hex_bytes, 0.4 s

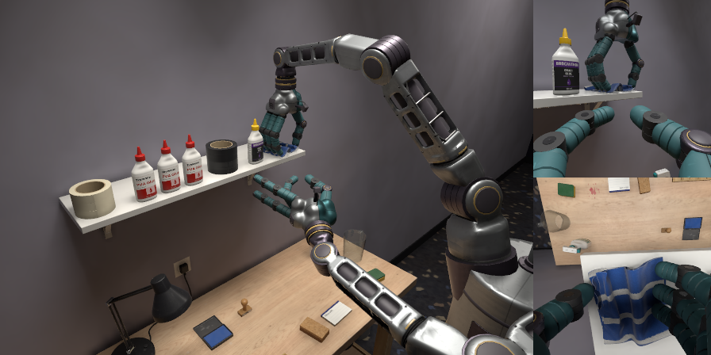R 77 501 1421, 1 100 1, -78 2 -63, 90, tips 0 -58 232, 37 61 234, 0 60 234, -37 61 234. L 125 550 1158, -13 -26 96, 99 0 13, 23, tips 0 27 232, 37 -164 207, 0 -24 234, -37 -164 207. Camera 2103, 0 42 91, 100 1 0

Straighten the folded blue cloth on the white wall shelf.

7FE7EB7FB8157FE7FA81C80079980380083280B8008407FF8008297FE800800800800800800E25800800800800800800800800800800800800
